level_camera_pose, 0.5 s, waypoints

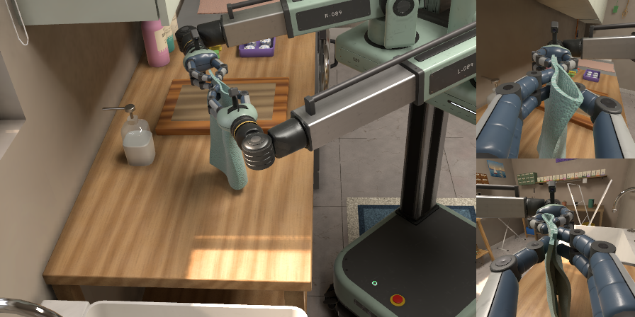R -133 772 1273, 30 -3 -95, -95 0 -30, 2, tips 0 -12 146, 12 8 148, -12 7 147. L -107 772 1212, -32 0 95, 95 0 32, 3, tips 0 12 146, 12 -8 148, -12 -8 147. Camera 1051, -6 62 78, 100 9 0
R467693568530497405405500470002t500500500i500500500m500500500 L473693553468500595595500532003t500500500i500500500m500500500

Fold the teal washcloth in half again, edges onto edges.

R463694567530497405405500470000t500512495i500489495m500491496 L470694552467500594594500533000t500489495i500510496m500509496
